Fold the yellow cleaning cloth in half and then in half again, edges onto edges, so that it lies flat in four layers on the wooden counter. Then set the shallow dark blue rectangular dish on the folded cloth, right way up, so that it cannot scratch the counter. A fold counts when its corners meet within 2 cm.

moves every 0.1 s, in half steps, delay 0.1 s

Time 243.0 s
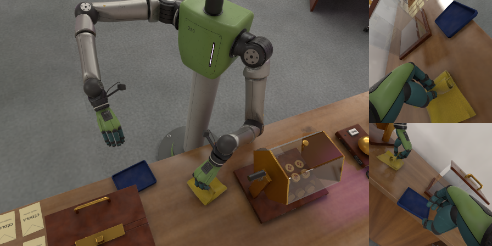C555 R451737390513597479551476417029t515525624i521569625m504569625r487568622l472571609e412669497 L538759357514599497580491559001t515464624i521449626m505447627r487452622l472451609e600754423

L513520508508498494500
L508512504505500497500
hold
hold
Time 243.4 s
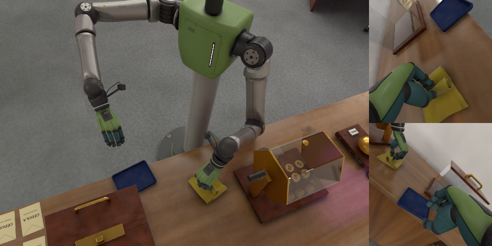C555 R451737390513597479551476417029t515525624i521569625m504569625r487568622l472571609e412669496 L541762358516599501579486559001t515464624i521449626m505447627r487452622l472451609e601754424

L500500500
L501502502
L505510504502500496500
L508514504503498493500
L507510503
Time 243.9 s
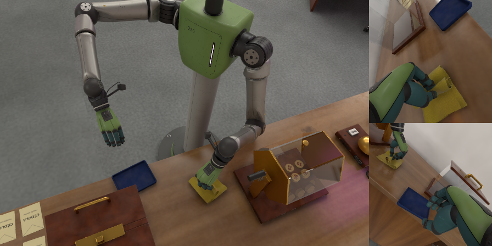C555 R451737390513597479551476417029t515525624i521569625m504569625r487568622l472571609e412669496 L542764359518598502579484559001t515464624i521449626m505447627r487452622l472451609e601754424

L503504501502500499500
hold
hold
Lt506460479i497524488m500514492r500499500l500498500
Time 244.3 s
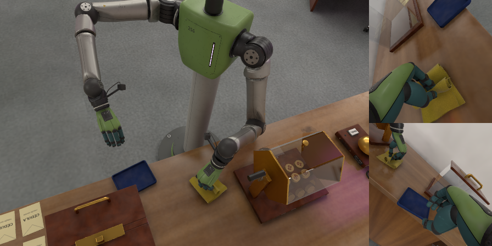C555 R451737390513597479551476417029t515525624i521569625m504569625r487568622l472571609e412669496 L542764359519598503579483559001t515464624i521449626m505447627r487452622l472451609e602754424

Lt503479491i499506497m499502496r500491501l499493501
Lt501503499i500488499m499487499r500485501l499482501
Lt500513500i500482499m499484498r500484500l500481500
Lt500516501i499482499m500485499r501490499l501488499
Li499489500m500493500r501491499l501493499
